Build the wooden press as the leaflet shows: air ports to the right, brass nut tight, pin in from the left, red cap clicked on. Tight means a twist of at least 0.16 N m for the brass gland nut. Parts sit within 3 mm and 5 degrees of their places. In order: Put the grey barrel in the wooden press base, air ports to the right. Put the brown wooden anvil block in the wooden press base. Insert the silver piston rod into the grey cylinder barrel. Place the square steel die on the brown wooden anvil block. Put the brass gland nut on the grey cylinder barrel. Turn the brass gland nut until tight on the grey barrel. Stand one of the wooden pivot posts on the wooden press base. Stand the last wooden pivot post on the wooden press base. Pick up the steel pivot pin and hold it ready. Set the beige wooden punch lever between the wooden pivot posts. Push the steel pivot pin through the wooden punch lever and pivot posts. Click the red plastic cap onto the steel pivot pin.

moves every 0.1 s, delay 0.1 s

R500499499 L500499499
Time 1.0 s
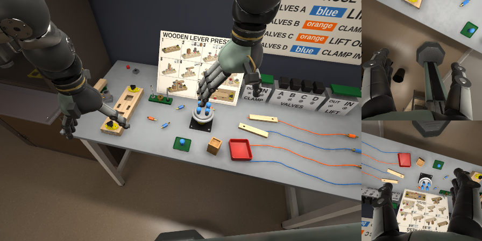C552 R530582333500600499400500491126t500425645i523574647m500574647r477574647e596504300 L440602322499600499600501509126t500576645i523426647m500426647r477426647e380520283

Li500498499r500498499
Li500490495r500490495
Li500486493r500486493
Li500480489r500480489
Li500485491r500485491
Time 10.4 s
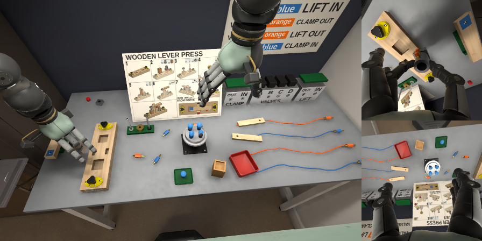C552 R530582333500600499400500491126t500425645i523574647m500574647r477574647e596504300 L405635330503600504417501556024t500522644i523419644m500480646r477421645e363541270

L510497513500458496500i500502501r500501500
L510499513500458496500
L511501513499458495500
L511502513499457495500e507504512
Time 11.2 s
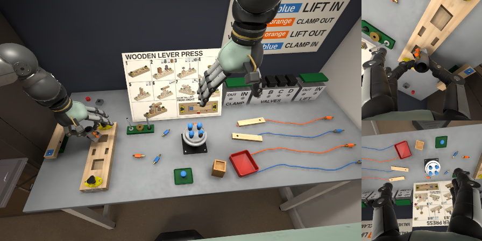C552 R531581333500600499400500491126t500425645i523574647m500574647r477574647e596504299 L414636343508599509429512431024t500522644i523421645m500480646r477423645e368545278

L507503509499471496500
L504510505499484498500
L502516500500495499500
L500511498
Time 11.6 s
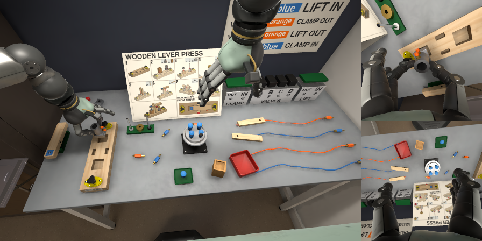C552 R530581333500600499400500491126t500425645i523574647m500574647r477574647e596504299 L417640346509599511458514410024t500522644i523421645m500480646r477423645e370549281

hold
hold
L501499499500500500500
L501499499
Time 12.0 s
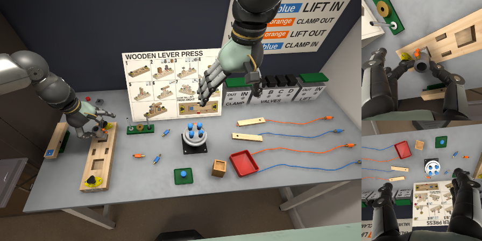C552 R531581333500600499400500491126t500425645i523574647m500574647r477574647e596504299 L417642346509599511458514410024t500522644i523421645m500480646r477423645e370549280

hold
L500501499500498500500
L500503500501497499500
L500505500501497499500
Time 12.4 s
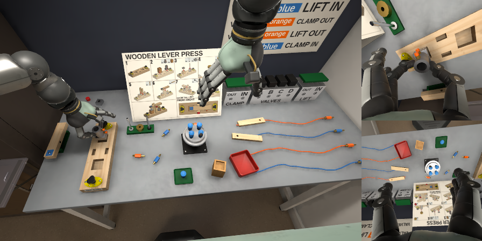C552 R531581333500600499400500491126t500425645i523574647m500574647r477574647e596504299 L417642346509599511459514410024t500522644i523421645m500480646r477423645e369550280

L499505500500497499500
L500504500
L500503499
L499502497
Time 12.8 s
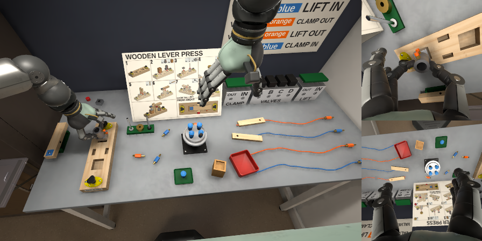C552 R531581333500600499400500491126t500425645i523574647m500574647r477574647e596504299 L416645347510599512463515408024t500522644i523421645m500480646r477423645e370551280

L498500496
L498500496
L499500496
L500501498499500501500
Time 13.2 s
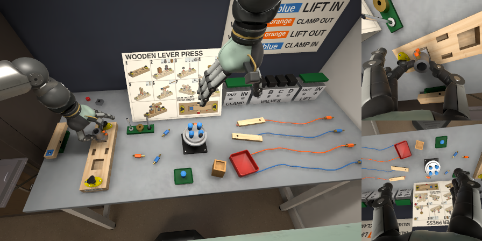C552 R530581333500600499400500491126t500425645i523574647m500574647r477574647e596504299 L415646346510599512463515409024t500522644i523421645m500480646r477423645e369552279

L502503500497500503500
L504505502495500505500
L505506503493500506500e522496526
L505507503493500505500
